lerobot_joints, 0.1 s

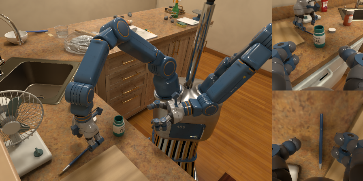R joints 51 30 32 83 -37 66 -65, 452 -472 46, 0 0 -100, 57 82 0, 54, tips 0 -40 111, 16 36 111, -15 36 111. L joints -24 41 8 130 -52 -48 91, 349 -218 101, 17 -96 -21, -98 -17 0, 74, tips 0 49 116, 15 -47 118, -15 -47 117. Torso joints 130. Camera 921 -297 641, -80 0 -60, -5 100 6
{"right_j1.pos": 51.4, "right_j2.pos": 30.4, "right_j3.pos": 32.0, "right_j4.pos": 83.1, "right_j5.pos": -37.3, "right_j6.pos": 66.3, "right_j7.pos": -65.3, "right_grip.pos": 47, "right_thumb_x.pos": 0.0, "right_thumb_y.pos": -39.9, "right_thumb_z.pos": 110.8, "right_index_x.pos": 15.5, "right_index_y.pos": 36.3, "right_index_z.pos": 110.9, "right_middle_x.pos": -15.0, "right_middle_y.pos": 36.5, "right_middle_z.pos": 110.9, "left_j1.pos": -24.1, "left_j2.pos": 41.1, "left_j3.pos": 7.9, "left_j4.pos": 130.1, "left_j5.pos": -51.5, "left_j6.pos": -48.5, "left_j7.pos": 90.7, "left_grip.pos": 64, "left_thumb_x.pos": 0.0, "left_thumb_y.pos": 48.9, "left_thumb_z.pos": 115.6, "left_index_x.pos": 15.0, "left_index_y.pos": -47.2, "left_index_z.pos": 117.7, "left_middle_x.pos": -15.3, "left_middle_y.pos": -47.5, "left_middle_z.pos": 117.3, "t1.pos": 129.6}

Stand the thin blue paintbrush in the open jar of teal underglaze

{"right_j1.pos": 50.5, "right_j2.pos": 30.9, "right_j3.pos": 32.1, "right_j4.pos": 83.2, "right_j5.pos": -37.7, "right_j6.pos": 66.1, "right_j7.pos": -65.0, "right_grip.pos": 29, "right_thumb_x.pos": 0.0, "right_thumb_y.pos": -28.9, "right_thumb_z.pos": 107.8, "right_index_x.pos": 15.5, "right_index_y.pos": 24.3, "right_index_z.pos": 108.9, "right_middle_x.pos": -15.0, "right_middle_y.pos": 24.5, "right_middle_z.pos": 108.9, "left_j1.pos": -24.1, "left_j2.pos": 41.1, "left_j3.pos": 7.9, "left_j4.pos": 130.1, "left_j5.pos": -51.6, "left_j6.pos": -48.5, "left_j7.pos": 90.7, "left_grip.pos": 65, "left_thumb_x.pos": 0.0, "left_thumb_y.pos": 49.4, "left_thumb_z.pos": 115.5, "left_index_x.pos": 15.0, "left_index_y.pos": -47.5, "left_index_z.pos": 117.7, "left_middle_x.pos": -15.3, "left_middle_y.pos": -48.1, "left_middle_z.pos": 117.3, "t1.pos": 129.6}
